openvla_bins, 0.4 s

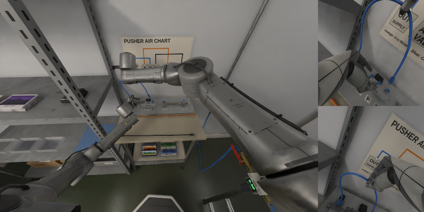R -191 -203 744, -10 51 85, -1 -86 51, 0, tips 17 43 135, 18 56 136, 7 49 67, -11 46 60. L -145 -45 850, 67 -7 74, 71 36 -60, 23, tips 14 -24 134, 17 -78 135, 6 -47 80, -11 -44 71. Base. Head 3 44. Camera 669, 0 -72 -70

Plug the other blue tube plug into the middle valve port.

131 127 128 126 109 147 0 128 128 128 128 128 128 128 128 128 128 128 128 128 128 128 128 128 128 56 128 128 128 128 128 128 128 128 128 128 128 128 128 128 128 128 128
